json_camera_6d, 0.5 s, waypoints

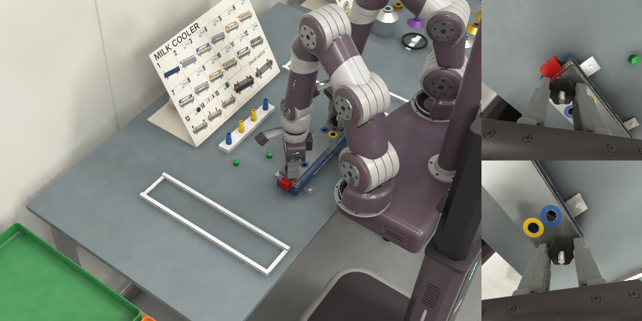R 274 -115 1970, 0 68 73, -50 -63 59, 33. L 135 20 1844, 0 68 73, -7 -73 68, 33. Base. Camera 1445, 0 -68 -73
{"right": {"position": [0.274, -0.115, 1.970], "rotation": [-0.865, 0.366, -0.343, -0.501, -0.633, 0.590], "gripper": 0.033}, "left": {"position": [0.135, 0.020, 1.844], "rotation": [-0.998, 0.052, -0.046, -0.070, -0.730, 0.680], "gripper": 0.033}, "base": [0.000, 0.000, 0.000]}

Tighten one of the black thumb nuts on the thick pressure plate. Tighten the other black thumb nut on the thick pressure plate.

{"right": {"position": [0.273, -0.115, 1.969], "rotation": [-0.945, 0.240, -0.224, -0.328, -0.691, 0.645], "gripper": 0.022}, "left": {"position": [0.134, 0.020, 1.843], "rotation": [-0.997, 0.056, -0.052, -0.076, -0.730, 0.679], "gripper": 0.022}, "base": [0.000, 0.000, 0.000]}
